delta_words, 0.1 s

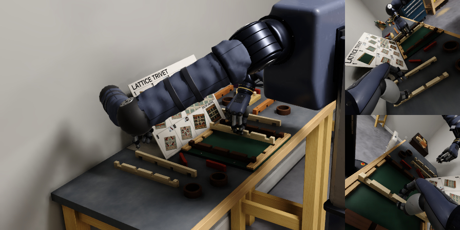R 211 814 1726, -1 100 0, -59 0 -81, 8, tips 15 35 125, 24 58 126, 7 58 125, -10 43 56, -22 42 51. L -145 734 1501, 0 100 0, -58 0 -82, 26, tips 15 -27 124, 24 -68 125, 6 -67 125, -10 -40 66, -21 -39 60. Base. Camera 866, -2 39 92, 100 6 0

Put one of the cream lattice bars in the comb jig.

R right 1 down 2 cw 1 tipleft 1 close 8t501509497i499495498m500495498r500500500l500500500 L right 0 close 1t500500500i500500500m500500500r500500500l500500500
